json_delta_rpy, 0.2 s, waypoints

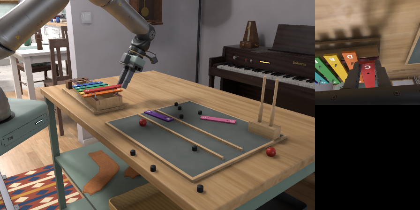R 355 364 893, -34 -36 -87, 75 -66 -1, 27. Base. Camera 776 -671 1186, -24 91 -32, 97 26 0

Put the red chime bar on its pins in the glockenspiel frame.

{"arm": {"position": {"x": 2.9, "y": 0.8, "z": -4.0}, "grip": 0.00}}
